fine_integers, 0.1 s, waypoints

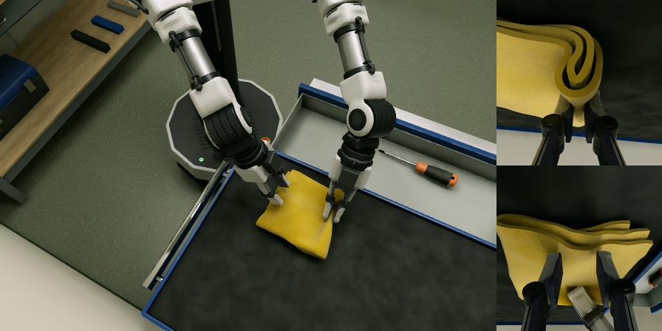R 759 8 1013, 28 36 -89, -79 61 0, 32. L 836 102 1000, 41 -39 -83, 63 77 -4, 9. Camera 1087 -117 1766, -47 9 -88, 28 96 -5
75879,768,101285,-11909,24300,2811,3195,83594,10157,99971,8520,24305,-3208,880

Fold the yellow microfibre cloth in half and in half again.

75896,763,101167,-11857,24256,2812,2794,83608,10127,99973,8521,24363,-3201,526
